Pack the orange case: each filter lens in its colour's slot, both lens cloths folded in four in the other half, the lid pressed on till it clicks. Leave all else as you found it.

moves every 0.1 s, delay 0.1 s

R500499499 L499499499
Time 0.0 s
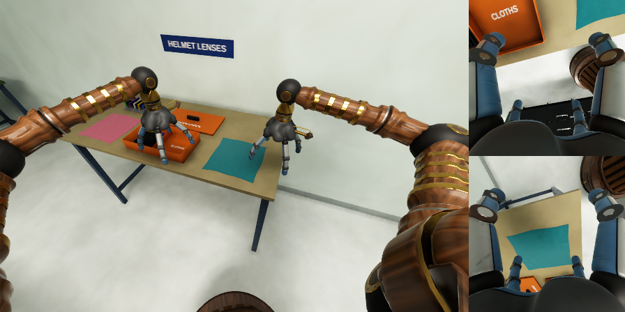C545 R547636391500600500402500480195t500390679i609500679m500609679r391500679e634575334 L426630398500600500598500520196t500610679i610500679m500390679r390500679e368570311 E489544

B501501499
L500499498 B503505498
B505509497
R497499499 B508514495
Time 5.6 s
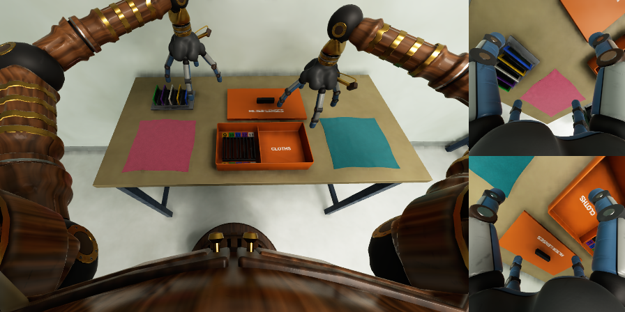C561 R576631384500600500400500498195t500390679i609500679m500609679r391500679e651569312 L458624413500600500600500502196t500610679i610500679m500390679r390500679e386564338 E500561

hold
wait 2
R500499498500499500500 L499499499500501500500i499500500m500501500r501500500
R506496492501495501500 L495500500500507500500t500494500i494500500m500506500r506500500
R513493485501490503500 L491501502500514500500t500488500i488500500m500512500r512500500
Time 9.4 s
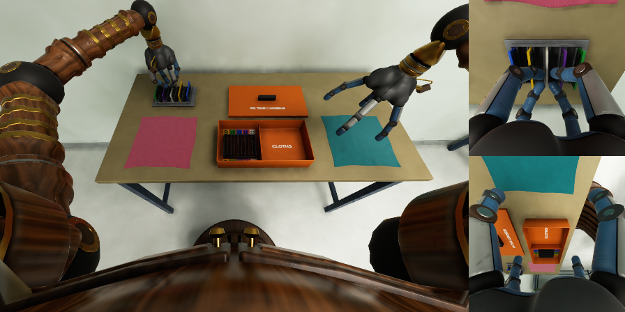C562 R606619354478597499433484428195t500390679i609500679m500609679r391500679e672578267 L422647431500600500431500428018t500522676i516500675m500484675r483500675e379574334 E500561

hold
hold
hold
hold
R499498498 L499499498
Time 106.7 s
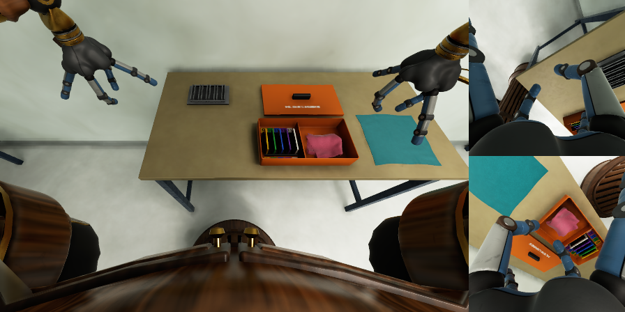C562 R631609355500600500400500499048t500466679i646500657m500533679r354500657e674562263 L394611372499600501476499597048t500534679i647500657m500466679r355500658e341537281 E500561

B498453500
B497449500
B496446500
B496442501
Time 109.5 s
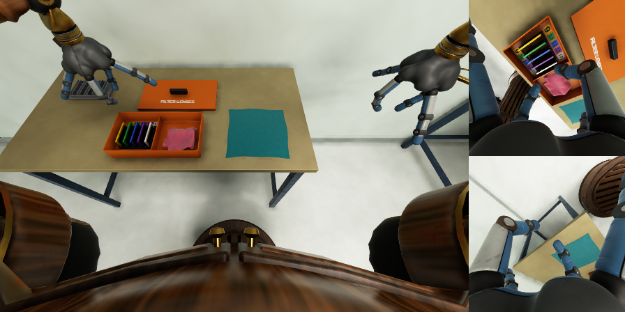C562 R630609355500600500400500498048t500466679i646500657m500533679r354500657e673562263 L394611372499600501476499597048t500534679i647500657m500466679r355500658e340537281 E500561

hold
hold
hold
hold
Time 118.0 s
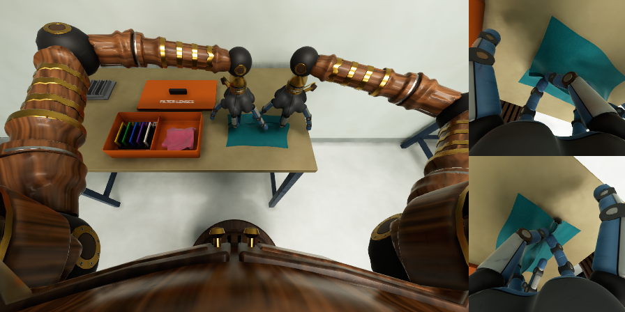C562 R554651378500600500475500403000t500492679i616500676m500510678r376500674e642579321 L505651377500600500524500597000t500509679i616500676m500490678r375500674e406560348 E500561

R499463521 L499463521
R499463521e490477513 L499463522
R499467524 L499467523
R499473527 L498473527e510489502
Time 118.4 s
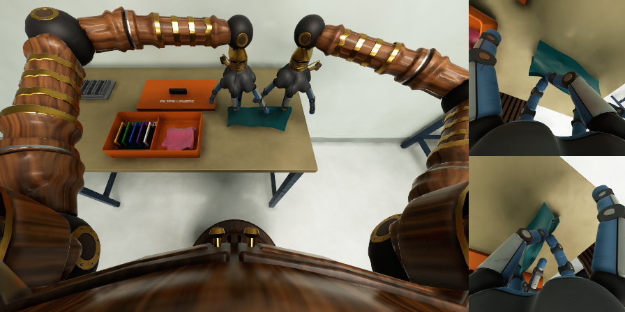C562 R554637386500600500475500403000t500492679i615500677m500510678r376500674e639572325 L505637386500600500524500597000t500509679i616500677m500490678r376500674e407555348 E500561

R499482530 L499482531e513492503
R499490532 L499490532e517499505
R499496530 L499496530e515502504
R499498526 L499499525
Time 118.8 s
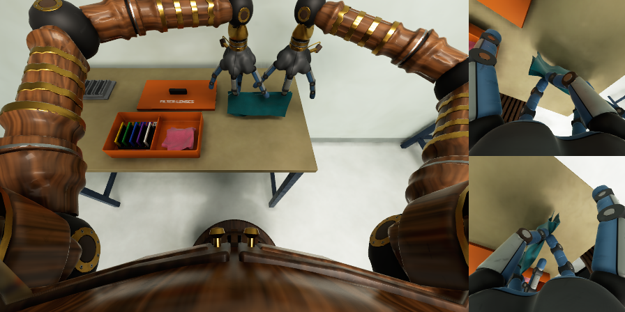C562 R554630401500600499475499403000t500492679i615500677m499510678r376500674e631566332 L505630401500600499524501597000t500509679i616500677m500490678r376500674e414551349 E500561

R499499517 L499499517
R499499506 L498499506
hold
hold
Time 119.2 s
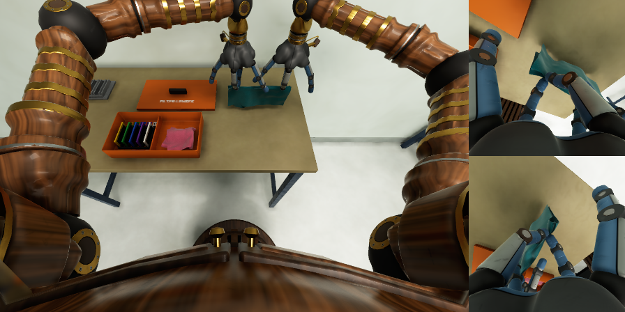C562 R554630406500600499475499403000t500492679i615500677m499510678r376500674e629566333 L504630405500600500524500597000t500509679i616500677m500490678r376500674e416552350 E500561

L499499499
hold
hold
hold
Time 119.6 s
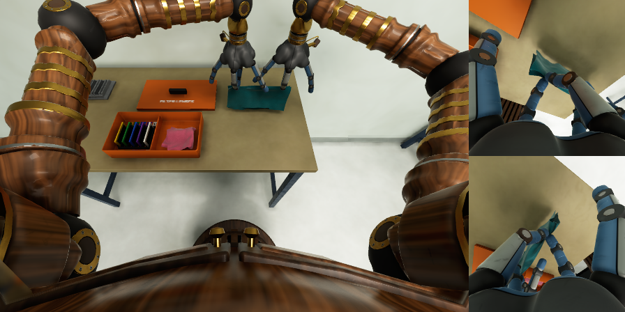C562 R554630406500600500475500403000t500492679i615500677m499510678r376500674e629566334 L504630406500600500524500597000t500509679i616500677m500490678r376500674e416552350 E500561

hold
hold
hold
hold
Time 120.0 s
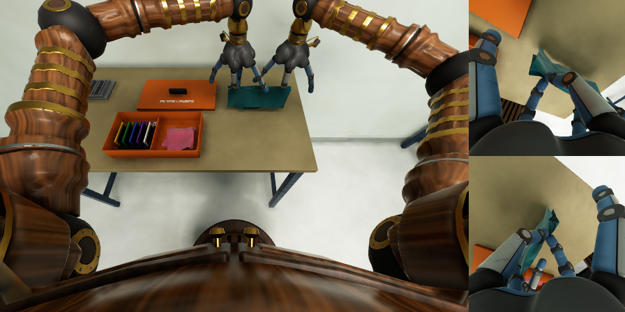C562 R554630406500600500475500403000t500492679i615500677m499510678r376500674e629566334 L504630406500600500524500597000t500509679i616500677m500490678r376500674e416552350 E500561

hold
hold
hold
hold
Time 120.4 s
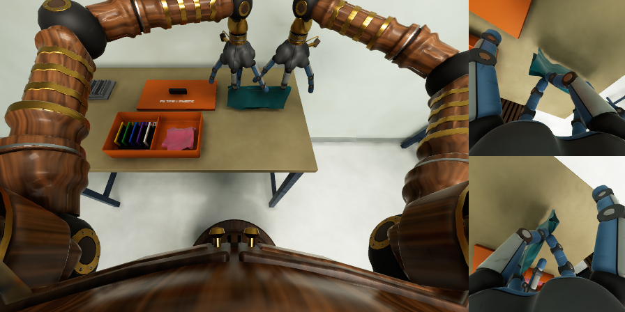C562 R554630406500600500475500403000t500492679i615500677m499510678r376500674e629566333 L504630406500600500524500597000t500509679i616500677m500490678r376500674e416552350 E500561

hold
hold
hold
hold
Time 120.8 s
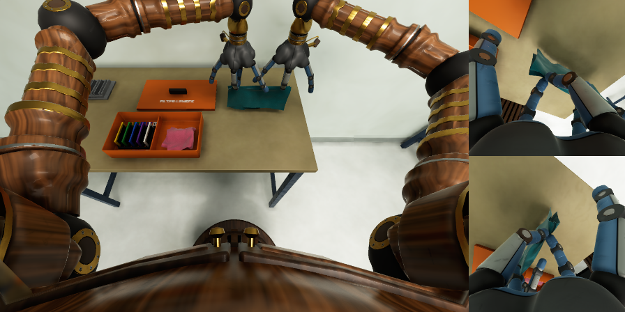C562 R554630406500600500475500403000t500492679i615500677m499510678r376500674e629566333 L504630406500600500524500597000t500509679i616500677m500490678r376500674e416552350 E500561

hold
hold
hold
hold
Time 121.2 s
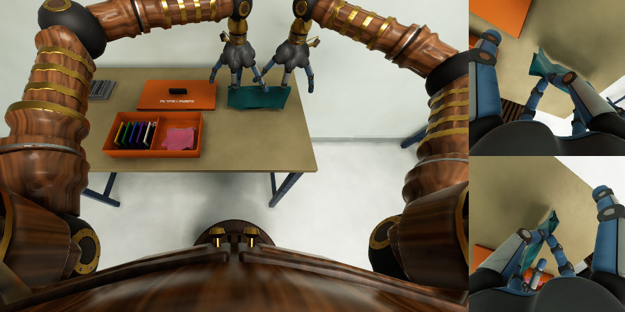C562 R554630406500600500475500403000t500492679i615500677m499510678r376500674e629566333 L504630406500600500524500597000t500509679i616500677m500490678r376500674e416552350 E500561

hold
hold
hold
hold
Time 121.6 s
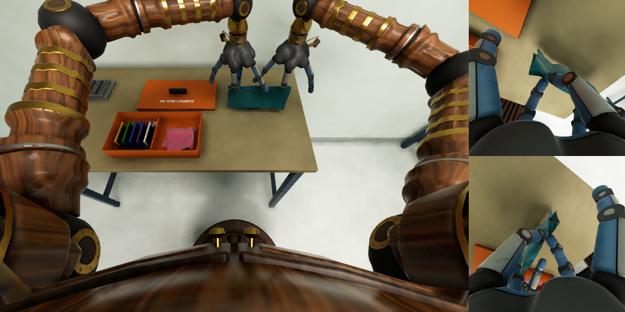C562 R554630406500600500475500403000t500492679i615500677m499510678r376500674e629566333 L504630406500600500524500597000t500509679i616500677m500490678r376500674e416552350 E500561

hold
hold
hold
hold
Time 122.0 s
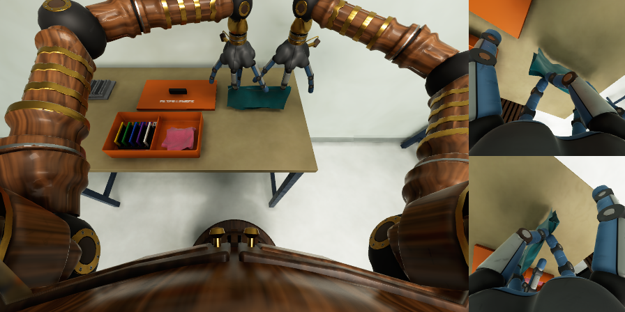C562 R554630406500600500475500403000t500492679i615500677m499510678r376500674e629566333 L504630406500600500524500597000t500509679i616500677m500490678r376500674e416552350 E500561

hold
hold
hold
hold
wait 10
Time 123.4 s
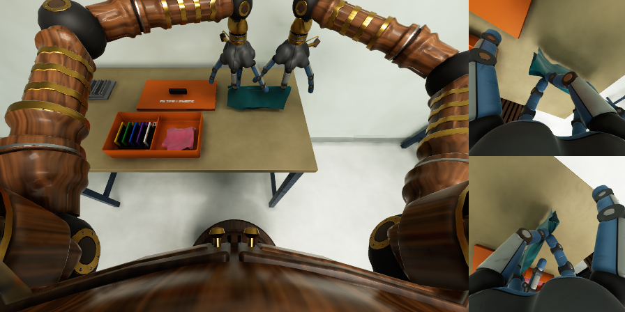C562 R554630406500600500475500403000t500492679i615500677m499510678r376500674e629566333 L504630406500600500524500597000t500509679i616500677m500490678r376500674e416552350 E500561

R499510498502500499500 L499510498502500500500
R499521496505500499500 L499521496505500499500
R499527490509500498500e508513493 L499527490509500498500
R500527484511500497500 L499527484511500497500
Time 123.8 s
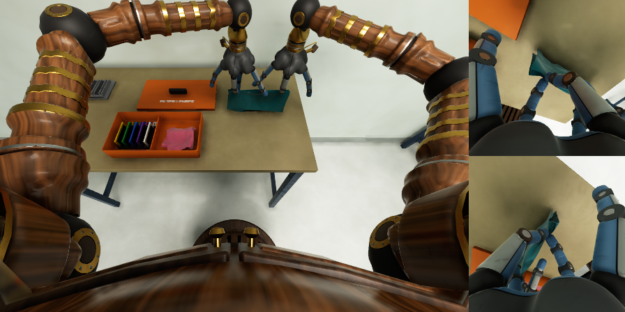C562 R554637405501600505475505403000t500492679i615500677m499510678r376500674e630569332 L504637405501600505524495597000t500509679i616500677m500490678r376500674e414554350 E500561

R499525477512500497500 L498525477512501496500
R499523473513500496500 L498523473513500496500e477508493
R499520471514500496500 L499521471513500496500e482504494
R499519470513500497500 L499519470513500496500e483508494
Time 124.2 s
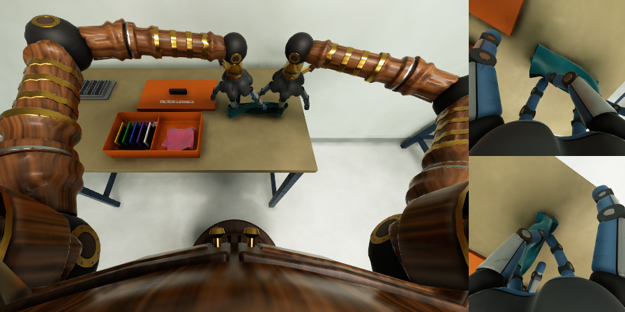C562 R554649395507596527476528407000t500492679i615500677m500510678r376500674e640576324 L505649394506596526523473593000t500509679i616500677m500490678r376500674e403558347 E500561

R499518470512499497500 L499518469513500496500
R499517470512499496500 L499518469512500497500
R499516469511500497500 L498517469511500497500
R499516468510500497500 L499516468511501497500
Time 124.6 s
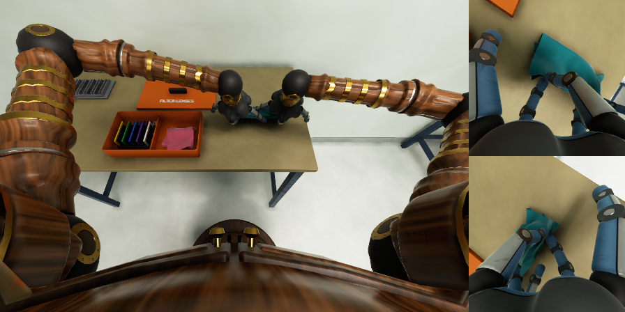C562 R554655384510590542478544413000t500491679i615500677m500509678r376500674e644579320 L505655384510590542522456587000t500509679i616500677m500491678r376500674e398561345 E500561

R499515468510500497500 L499515468511500497500
R499515469510500497500 L499515469510500498500
R499513472509501497500 L499514472508500498500
R500510478507501498500t500534474m500457462 L500510478507500498500t500467475m500543462r494500496
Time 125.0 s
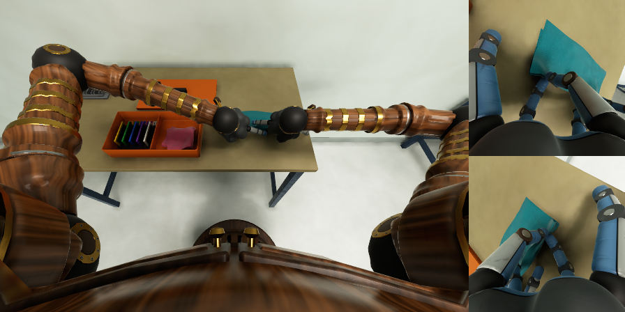C562 R554662370514581557480559422000t500491679i615500677m500509678r376500674e646588315 L505662369514581557520441579000t500509679i615500677m500491678r376500674e397573344 E500561

R499506487504500499500t500523482i508500496m500469474 L500505487t500477483i508500496m500531475
Rt500502494i519500489m500494492r487500491 L499502495t500499494i519500490m500506492r488500492
Rt500486499i523500486m501513500r479500484 L499500499t500514499i522500487m500487500r481500485
Rt500484500i520500487m501517502 Lt500516500i518500488m500483501r483500487
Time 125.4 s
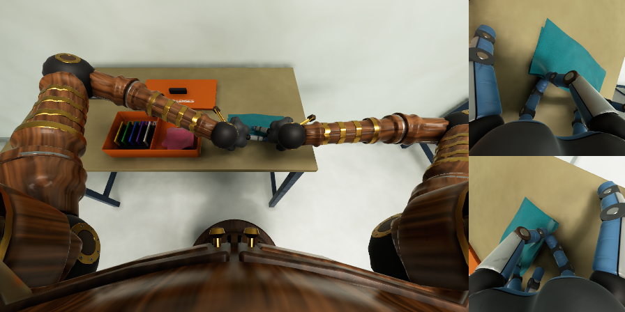C562 R554664367514578560480562424000t500490677i627500671m499509676r372500672e646590314 L505664366515579560519439577000t500510677i628500671m500491676r370500671e398576344 E500561

Rt500483502i513500490m501519504r487500489 Lt500517503i511500492m500481504
Rt500493502i509500493m500509503 Lt500506502i510500492m500491503r492500493
Rt500499501m500506503r493500494 Lm500494503r495500496
Rt500502500m500506503r493500494 Lt500498500m500494503r495500496
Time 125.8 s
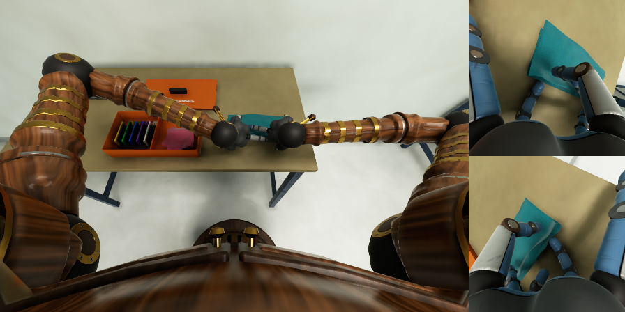C562 R554663367515579560480562424029t500473679i645500658m500521677r361500664e646590314 L505663367515579560519439577029t500526679i644500660m500478677r358500662e398575345 E500561

Rm500506503 Lr496500496
Rm500507503r495500496 Lm500493503
Lr498500498
Rm499508503 Lm500492503r496500496
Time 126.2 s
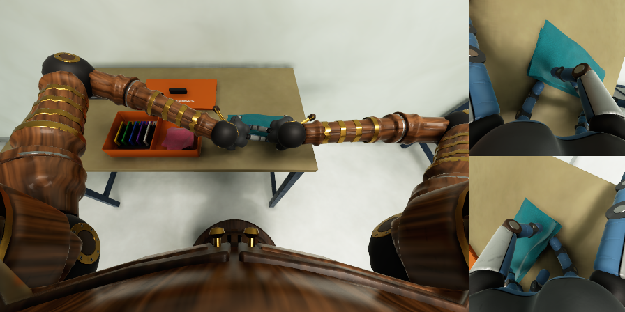C562 R554663367515579560480562424027t500475679i646500658m500522678r355500659e646590315 L505663367515579559519439577028t500525679i646500657m500478678r357500661e398575345 E500561

R500500498r499500499 L499501498
R500500494m499509503 L499500494m500492503
R499499489 L499499489m500491503
R499495483 L500495483501500500500
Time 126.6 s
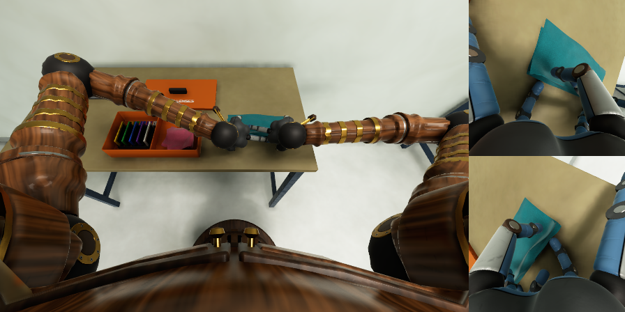C562 R555663366515579560480562424029t500475679i646500658m499523678r354500657e646590314 L505663365515579559519439577029t500525679i646500657m500477678r357500660e398575344 E500561

R501490480499500500500t500497500m501511502 L500491480500500500500t500503500m500489503
R510485486496500500500t500492500m501515501 L500487485496500501500t500508500m500486501
R519481495492500501500t500492500m501506499 L500485492492500502500t500513500m500489499
R530478505487500503500m500501498 L499483499488500504500t500512500m500493498
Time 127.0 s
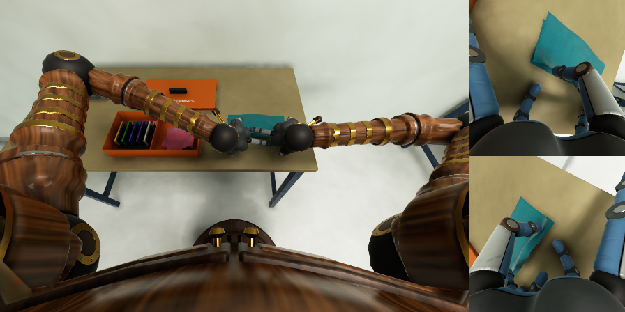C562 R558658360514581557480558421047t500470679i646500658m500536680r354500657e649587312 L505659359514581556520442579046t500530679i646500657m500464681r357500660e399574345 E500561

R537474511484500504500m500496498 L499481505485500505500m500498498
R540472514483500505500m500497499 L500479507483500504500m500500499
R540471514483500505500 L501479507483499504500
R537471514485500505500 L503482508484496503500
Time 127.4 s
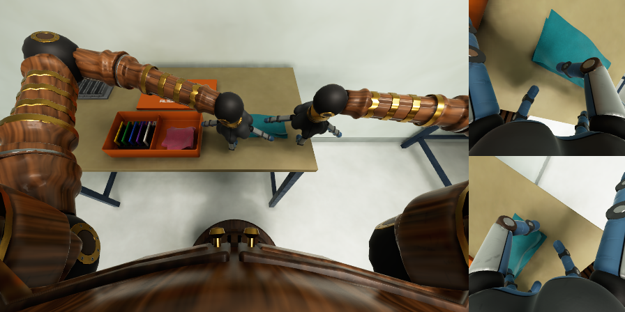C562 R574648364509593536478537410048t500467679i646500658m500534679r354500657e660571299 L505651360509593537523462590060t500540679i646500657m500460679r357500660e398564345 E500561

R533472513487500504500 L506486509485491501500
R527475511490500503500 L508492509489481499500
R520478509494500501500 L510496510494470498500e519505508
R517480508496501501500 L513499510496465497500e523507508
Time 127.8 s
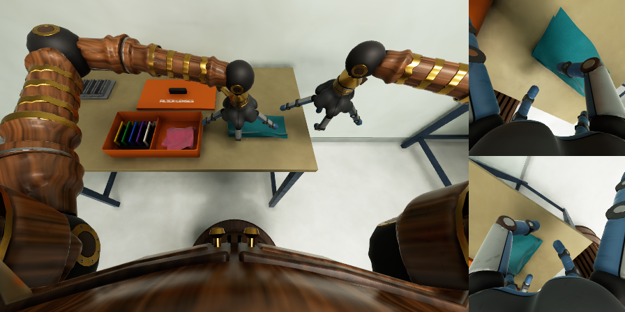C562 R588636369504598518477518405048t500467679i646500658m500534679r354500657e665558290 L509647364502598519494482598060t500540679i646500657m500460679r357500660e404563348 E500561

R517480508496501501500 L514500511497465497500e522510507
R516480508496500500500 L514501511497466497500e521512506
R516479508496500500500 L514501511497466497500e520512505
R515479508496500501500 L514502511497465497500e521511505
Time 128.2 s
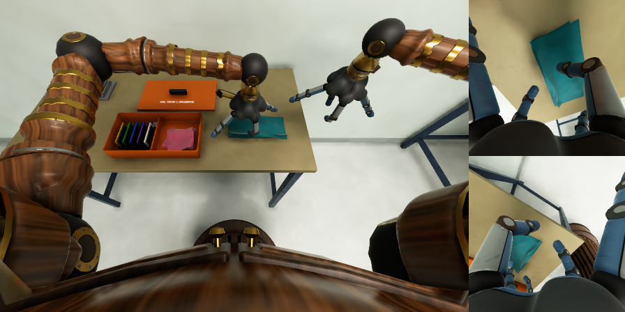C562 R595630373503599512476513404048t500467679i646500658m500534679r354500657e665555289 L514648369498599514449487585060t500540679i646500657m500460679r357500660e411567350 E500561

R516478508496500501500 L514501512497465497500
R516479508496500501500 L514500512496466497500
R516479508496500500500 L513500511496466497500
R515480507496500500500 L513501510497466497500e516509502
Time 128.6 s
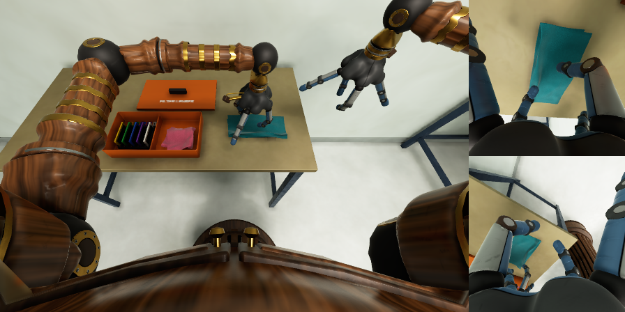C562 R602620377501600506476506403048t500467679i646500658m500534679r354500657e664551288 L521648374497600506412495547060t500540679i646500657m500460679r357500660e419571352 E500561

R514480507496500501500 L512501511498468497500e515506502
R512483506 L510500508498474497500e511507501
R509488504498501500500 L507500505498481498500e507508500
R504493501 L503500503499490499500e505505500
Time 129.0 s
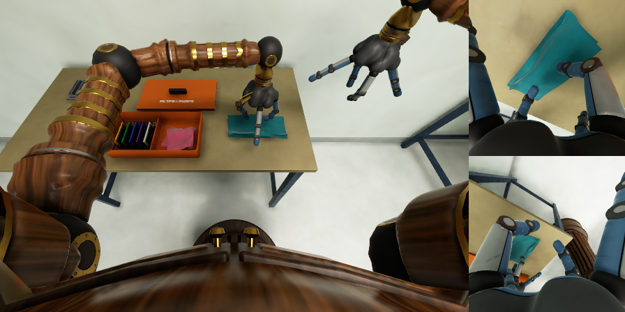C562 R609612380499600500476500403048t500467679i646500658m500534679r354500657e663547290 L526649379499600500400499501060t500540679i646500657m500460679r357500660e425575352 E500561

L500500500500497499500
hold
hold
hold
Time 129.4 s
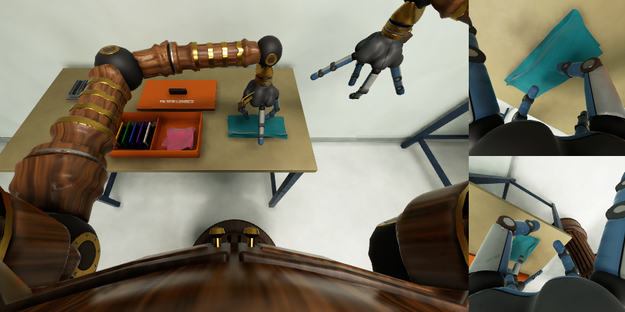C562 R609611380500600500475500403048t500467679i646500658m500534679r354500657e663546290 L527649379500600500400500498060t500540679i646500657m500460679r357500660e425575352 E500561

hold
L502508501500501500500
L505518502
L507524502501502500500
L507524502e512510500
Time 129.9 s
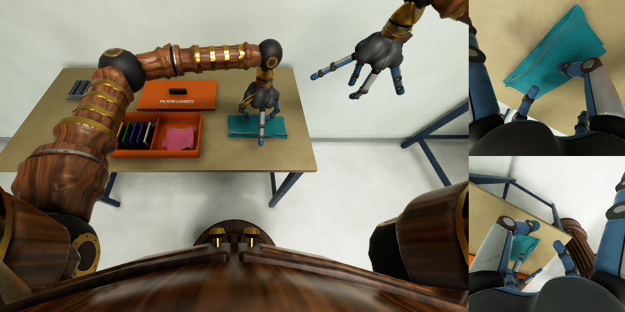C562 R609612380500600500475500403048t500467679i646500658m500534679r354500657e663546290 L528655380500600500400500499060t500540679i646500657m500460679r357500660e428579352 E500561

L504521502
L501517500
L499516499
L498514499
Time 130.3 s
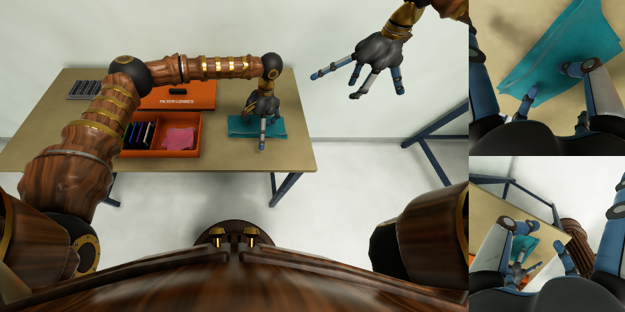C562 R609612380500600500475500403048t500467679i646500658m500534679r354500657e663546290 L530663381500600500400500500060t500540679i646500657m500460679r357500660e430582352 E500561

L499508499
hold
Lt500496500m500504500r497500497
hold
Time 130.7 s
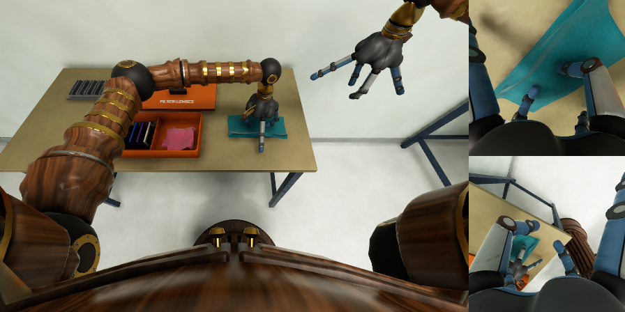C562 R609612380500600500475500403048t500467679i646500658m500534679r354500657e663546290 L530666381500600501400500500059t500540679i646500657m500461678r357500660e430584352 E500561

Lt500496500
Lt500496501m500503501
Lm500503501
Lt500496501m500503501
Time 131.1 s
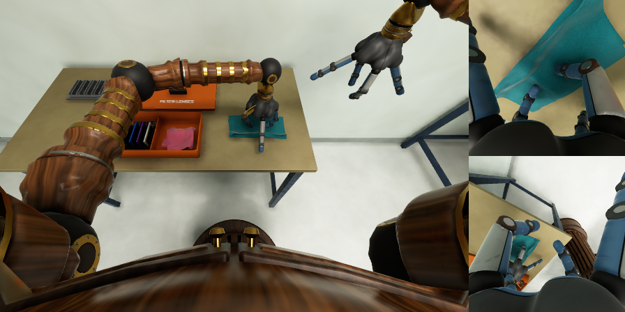C562 R609612380500600500475500403048t500467679i646500658m500534679r354500657e663546290 L530666381500600501400500500051t500535678i646500657m500465678r358500661e430584352 E500561

Lt500495500m500504500
Lt500495500m500505500
Lt500495500
Lt500496500m500504500
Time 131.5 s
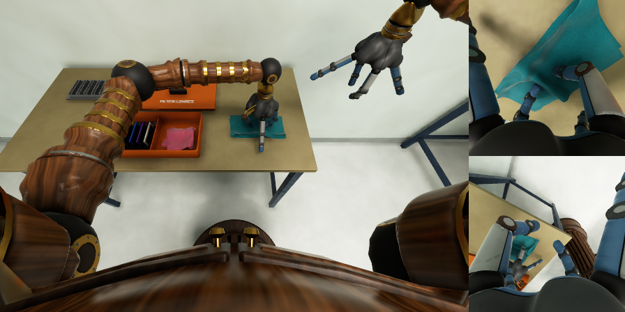C562 R609612380500600500475500403048t500467679i646500658m500534679r354500657e663546290 L530666381500600501400500500040t500528679i646500657m500469678r358500661e430584352 E500561

Lt500496500m500504500
Lt500496501m500504501
Lt500496501m500503501
Lt500496501m500504501
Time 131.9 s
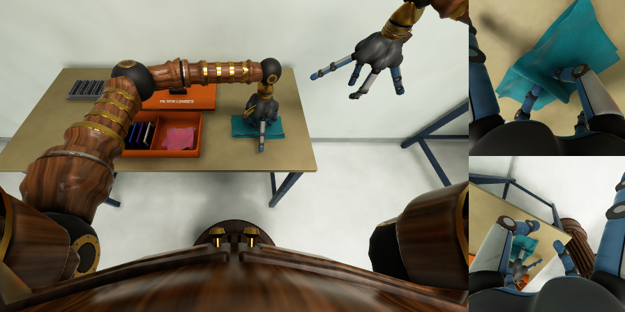C562 R609612380500600500475500403048t500467679i646500658m500534679r354500657e663546290 L530666381500600501400500500029t500523678i646500657m500474678r358500661e430584352 E500561

Lt500495500m500504500
Lt500495500m500505500
Lt500495500m500505500
Lt500496500
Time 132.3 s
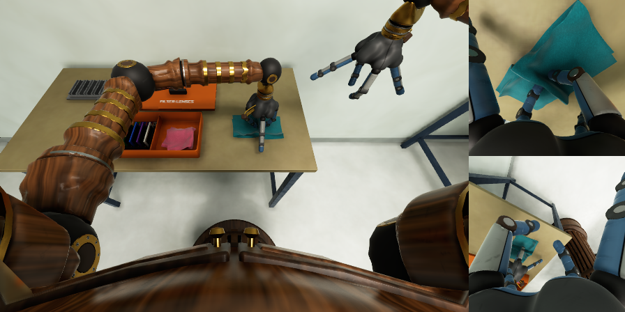C562 R609612380500600500475500403048t500467679i646500658m500534679r354500657e663546290 L530666381500600501400500500017t500516678i646500657m500480678r358500661e430584352 E500561

Lt500496501m500504501
Lt500496501m500504501
Lt500496501m500504501
Lt500495500m500505500
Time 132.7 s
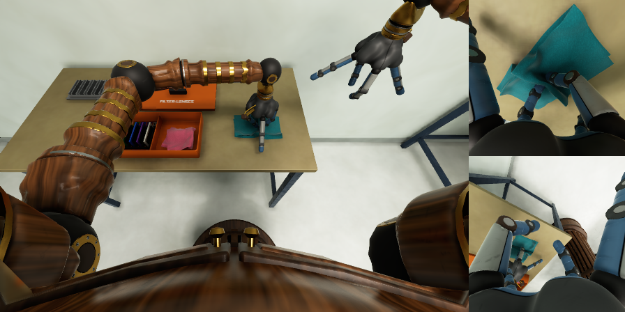C562 R609612380500600500475500403048t500467679i646500658m500534679r354500657e663546290 L530666381500600501400500500004t500509679i646500657m500486679r358500661e430584352 E500561

Lt500494500m500503500
Lt500487492i498500502m500518489r498500498
Lt500474482i494500505m500536474r501500501
Lt500465472i492500507m500549458r505500504
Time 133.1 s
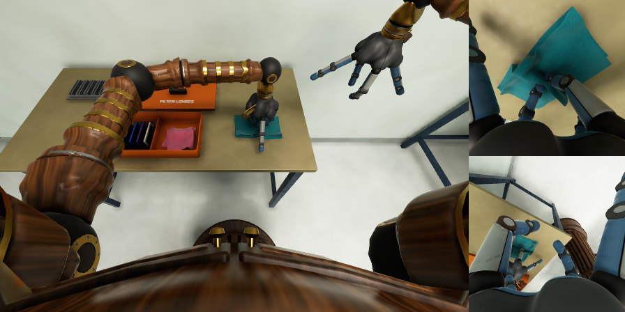C562 R609612380500600500475500403048t500467679i646500658m500534679r354500657e663546291 L530666381500600501400500500001t500507680i646500658m500486680r359500662e430584352 E500561

Li492500506r507500506
Li492500506m500547460r508500506
Li492500506r507500505
Li492500505r505500503
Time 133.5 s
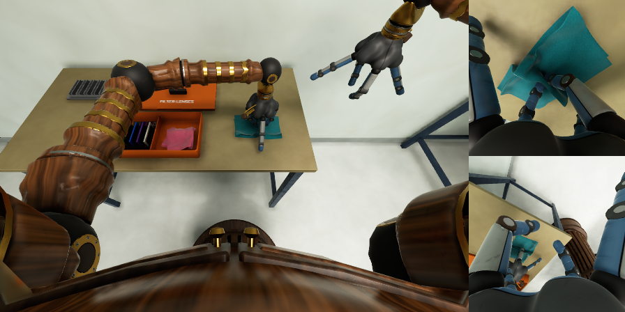C562 R609612380500600500475500403048t500467679i646500658m500534679r354500657e663546291 L530666381500600501400500500000t500507679i635500666m500487679r367500669e430584352 E500561

Li492500505
Li492500505r499500499
L498499498i492500505
L498492498499500498500i493500504
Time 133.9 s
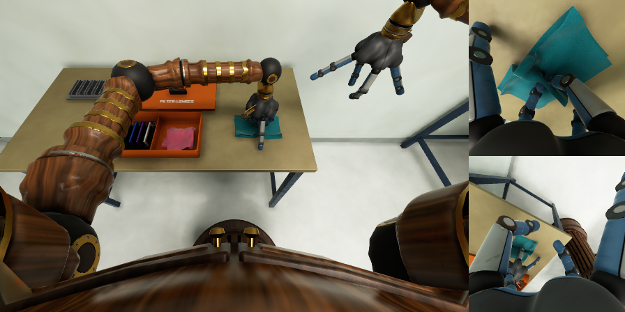C562 R609612380500600500475500403048t500467679i646500658m500534679r354500657e663546291 L530666381500600501400500500000t500507679i627500672m500487679r376500674e430584352 E500561

L499484499i496500502
L499480499500500498500e496491501
L497479498500500497500i498500501e494490501
L494479498500500497500
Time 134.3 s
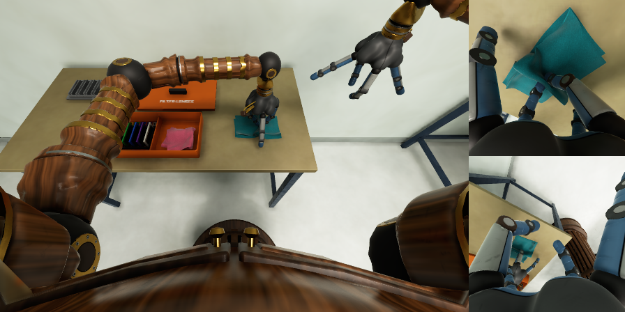C562 R609611380500600500475500403048t500467679i646500658m500534679r354500657e663546290 L530660381503600500400503500000t500507679i621500675m500488679r376500674e427581352 E500561

L490478497500500497500i498500501
L485475495500500496500
L479475494500500496500i499500500
L474479493500500495500i499500500e467496493
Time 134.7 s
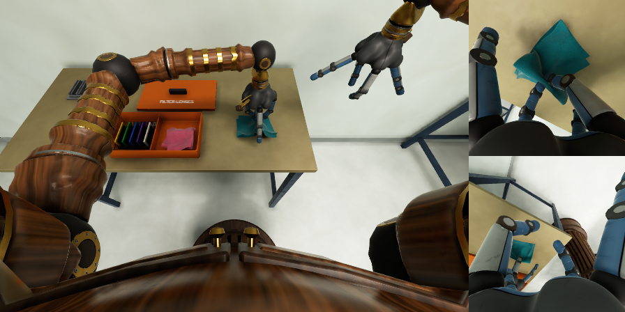C562 R609612380500600500475500403048t500467679i646500658m500534679r354500657e663546290 L526651380508600501400508500000t500507679i619500676m500487679r376500674e420579351 E500561

L470485492499499495500i498500500e465498491
L467492491499499496500i497500501
L466497490499500496500
L465499490499500495500
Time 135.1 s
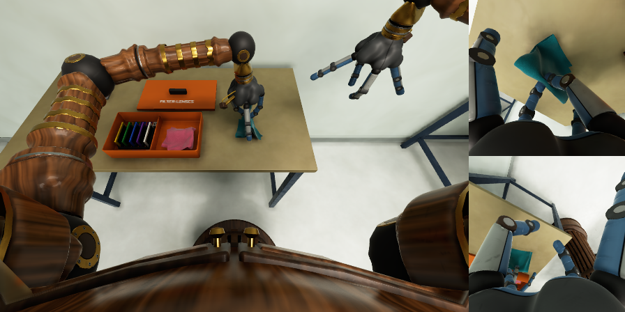C562 R609612380500600500475500403048t500467679i646500658m500534679r354500657e663546290 L514644376515599501401515500000t500507679i616500677m500487679r376500674e404578346 E500561

L465499490499500495500e462508481
L465500490500500496500
L465500491500500496500
L466500491499500496500
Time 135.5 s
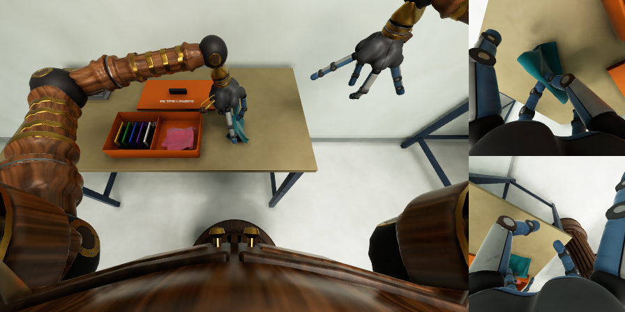C562 R609611380500600500475500403048t500467679i646500658m500534679r354500657e663546290 L499644372522598501402522500000t500507679i615500677m500487679r376500674e386582337 E500561

L469499491499500497500
L476500493499500497500e477503482
L484500495e487502489
Le497502497
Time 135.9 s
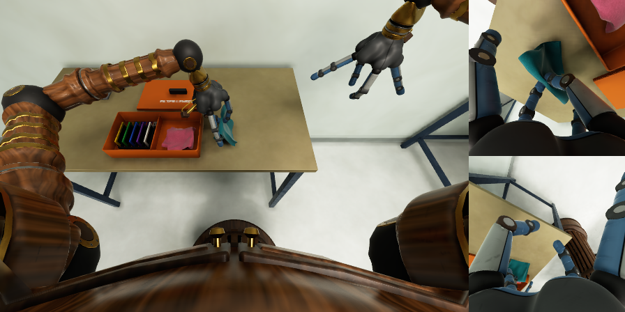C562 R610611380500600500475500403048t500467679i646500658m500534679r354500657e663546290 L487644369527596501404527499000t500507679i615500677m500487679r376500674e372585327 E500561

hold
hold
hold
hold
